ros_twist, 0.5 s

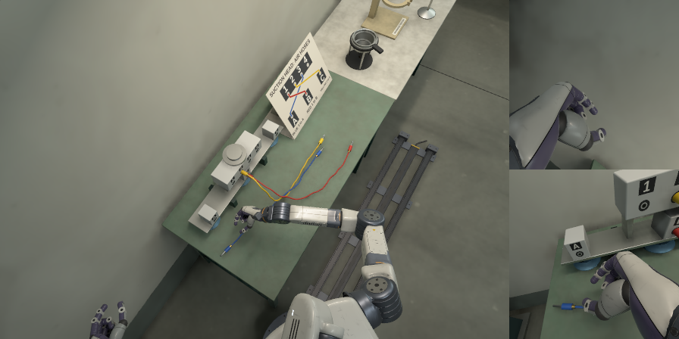R 558 28 105, -17 71 -68, 99 12 -12, 16, tips 15 25 125, 16 69 126, 6 43 74, -10 40 66, -21 39 60. L 363 434 568, 89 -30 -33, -31 -95 2, 15, tips 15 -25 124, 15 -68 125, 6 -44 74, -10 -40 66, -21 -39 60. Base. Camera 86 80 1549, 42 -14 -90, -44 -89 -7

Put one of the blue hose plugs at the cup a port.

right_twist: {linear: {x: -0.012, y: 0.030, z: -0.036}, angular: {x: -0.05, y: -0.24, z: 0.44}}
right_gripper: {position: 0.016}
right_thumb: {thumb_x: 0.000, thumb_y: 0.000, thumb_z: 0.000}
right_index: {index_x: 0.000, index_y: 0.000, index_z: 0.000}
right_middle: {middle_x: 0.000, middle_y: 0.000, middle_z: 0.000}
right_ring: {ring_x: 0.000, ring_y: 0.000, ring_z: 0.000}
right_little: {little_x: 0.000, little_y: 0.000, little_z: 0.000}
left_twist: {linear: {x: 0.000, y: 0.000, z: 0.000}, angular: {x: 0.00, y: 0.00, z: 0.00}}
left_gripper: {position: 0.015}
left_thumb: {thumb_x: 0.000, thumb_y: 0.000, thumb_z: 0.000}
left_index: {index_x: 0.000, index_y: 0.000, index_z: 0.000}
left_middle: {middle_x: 0.000, middle_y: 0.000, middle_z: 0.000}
left_ring: {ring_x: 0.000, ring_y: 0.000, ring_z: 0.000}
left_little: {little_x: 0.000, little_y: 0.000, little_z: 0.000}
cmd_vel: {linear: {x: 0.000, y: 0.000}, angular: {z: 0.000}}
